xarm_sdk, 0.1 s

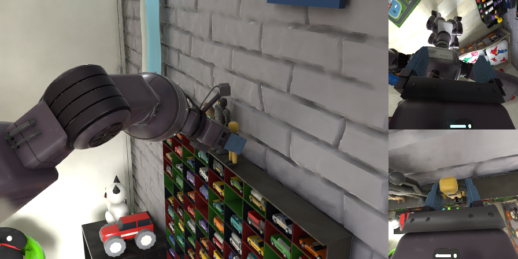R 683 -588 372, 61 -61 -50, -71 -71 0, 47. L 384 -63 568, 0 0 -100, 0 -100 0, 94. Camera -248 -879 732, 87 36 -32, 38 -92 -1
right.set_servo_cartesian([682.9, -587.9, 371.7, -179.8, -60.0, -45.2])
right.set_gripper_position(427)
left.set_servo_cartesian([383.6, -63.2, 568.2, 179.8, 0.1, 0.0])
left.set_gripper_position(850)

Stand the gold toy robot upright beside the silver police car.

right.set_servo_cartesian([674.3, -599.0, 382.7, -179.7, -60.1, -45.4])
right.set_gripper_position(402)
left.set_servo_cartesian([383.2, -63.1, 568.4, 179.8, 0.0, 0.0])
